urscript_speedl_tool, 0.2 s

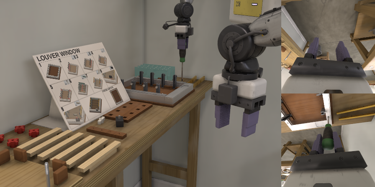R 208 223 1590, 1 100 -1, 43 0 90, 29. L 198 253 627, 0 100 -1, 66 0 -75, 52. Base. Camera 453, 0 28 96, 100 0 0

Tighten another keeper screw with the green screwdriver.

speedl(in_tool([0.000, -0.002, 0.003, -0.01, 0.01, 1.10]), a=5) # right
rq_move(254) # right
speedl(in_tool([0.000, 0.000, 0.000, 0.00, 0.00, 0.00]), a=5) # left
rq_move(115) # left
set_base([0.000, 0.000, 0.00])
